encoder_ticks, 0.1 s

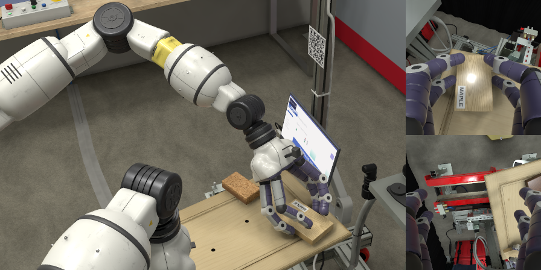R joints 109 22 -92 91 108 -95 -40, 675 -80 193, 0 0 -100, -35 94 0, 202, tips 29 -117 235, 29 116 235, -29 116 235, -29 -116 235. L joints -66 140 49 82 130 -25 67, 980 295 72, 53 -47 -71, -67 -74 0, 40, tips 29 34 233, 29 -31 232, -29 -54 234, -29 57 235. Torso joints 580. Camera 900 -724 1180, -15 77 -62, 99 13 -8
3288,2293,1004,3084,3274,969,1590,202,29,-117,235,29,116,235,-29,116,235,-29,-116,235,1296,3647,2606,2982,3529,1760,2808,40,29,34,233,29,-31,232,-29,-54,234,-29,57,235,580

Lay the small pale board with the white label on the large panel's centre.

3288,2293,1004,3085,3274,969,1590,202,29,-117,235,29,116,235,-29,116,235,-29,-116,235,1318,3645,2602,2991,3528,1748,2820,16,29,21,229,29,-13,226,-29,-28,229,-29,30,230,581
